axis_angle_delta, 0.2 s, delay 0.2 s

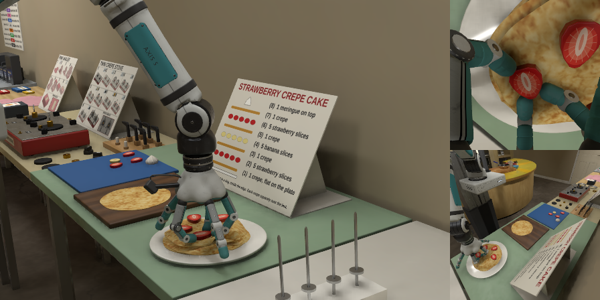R 426 -391 33, 0 0 -100, 100 0 0, 34, tips 0 -27 133, 106 -34 135, 14 19 132, -14 19 132, -106 -34 135. Base. Camera -313 -1355 544, 62 74 -26, 75 -65 -6

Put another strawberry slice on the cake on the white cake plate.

position: 0.2 0.6 1.2; rotation: 0.14 0.09 -0.99 0.3; gripper: 5.1; thumb: 0.0 -0.6 0.1; index: 0.7 -0.2 -0.6; middle: 0.6 0.8 0.2; ring: -0.5 0.8 0.2; little: -0.7 -0.2 -0.6
